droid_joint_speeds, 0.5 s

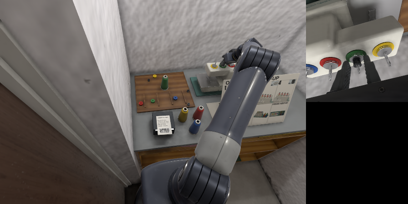R joints 37 67 39 25 50 -51, 686 -387 210, 53 1 -85, -2 100 0, 28. Torso joints 591. Base. Head -7 54. Camera 14 143 818, 58 -7 -81, -13 -99 0

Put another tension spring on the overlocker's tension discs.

[-0.10, -0.19, 0.04, -0.12, 0.13, 0.21, 0.74, 0.000, 0.000, 0.000, 0.000, 0.00, 0.00]
